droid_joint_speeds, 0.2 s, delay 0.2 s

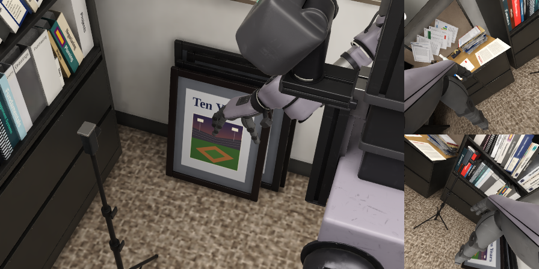R joints -47 84 132 8 -42 78, 371 -381 1010, 0 0 -100, 100 0 0, 96, tips 15 -12 123, 26 105 124, 5 106 125, -16 106 122, -40 102 103. L joints 24 24 90 24 -77 0, 593 425 1016, 0 0 -100, -100 0 0, 96, tips 15 12 123, 26 -105 124, 5 -106 125, -16 -106 122, -40 -102 103. Torso joints 644. Camera 80 612 2168, 24 -62 -75, -94 -35 -1

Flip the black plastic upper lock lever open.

[0.07, -0.10, 0.02, 0.09, -0.05, -0.16, 0.00, 0.000, 0.000, 0.000, 0.000, 0.000, 0.000, 0.000, 0.000, 0.000, 0.000, 0.000, 0.000, 0.000, 0.000, 0.000, 0.00, -0.01, 0.01, 0.00, 0.00, 0.00, 0.00, 0.000, 0.000, 0.000, 0.000, 0.000, 0.000, 0.000, 0.000, 0.000, 0.000, 0.000, 0.000, 0.000, 0.000, 0.000, -0.093]
